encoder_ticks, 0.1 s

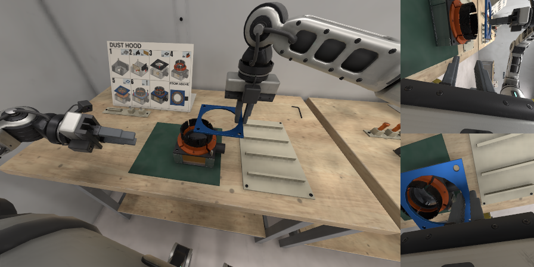R joints 96 11 -81 85 -85 101 66, 441 3 158, 1 -1 -100, 14 -99 1, 11. L joints 109 120 -117 129 -35 57 -12, 290 272 142, 37 -87 -32, -22 -42 88, 30. Torso joints 427. Base. Head 17 45. Camera 117 24 400, 67 21 -71, 30 -95 0
3141,2179,1125,3012,1076,3195,2797,11,3291,3413,712,3511,1648,2696,1915,30,427,0,0,2048,2247,2560

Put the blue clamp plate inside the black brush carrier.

3154,2121,1135,3031,1096,3196,2877,0,3326,3400,552,3507,1799,2632,1879,30,428,0,0,2048,2246,2560
